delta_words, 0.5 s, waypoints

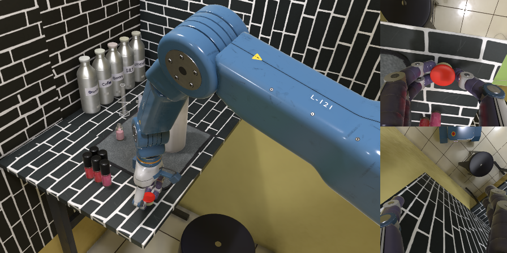R 595 260 783, 0 100 0, -96 0 -28, 126, tips 0 -75 146, 12 74 147, -12 74 147. L -67 678 566, -4 100 2, -41 0 -91, 25, tips 0 22 145, 12 -20 146, -12 -20 146. Camera 703, 4 61 80, 100 -7 0

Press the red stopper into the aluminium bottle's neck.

R right 0 tipaway 0 L left 2 up 27 away 116 tipaway 1 cw 22 tipleft 2 close 15t500498500i500505499m500501499
